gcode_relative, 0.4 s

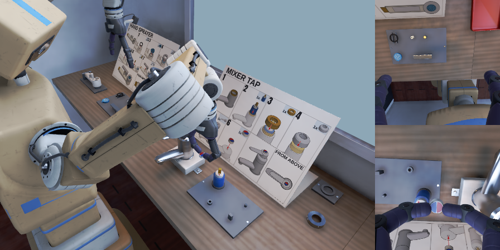R 364 -333 139, 0 0 -100, 0 100 0, 13, tips 0 -16 130, 0 13 131. L 382 147 271, 0 0 -100, 0 -100 0, 126, tips 0 75 146, 0 -74 147. Base. Camera -17 -727 677, 50 61 -62, 77 -64 0

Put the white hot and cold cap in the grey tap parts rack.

T1 G91 G1 X-19.4 Y-43.1 Z-26.9 A0.0 B0.0 C0.0 S0.0
T2 G91 G1 X0.1 Y-0.4 Z0.0
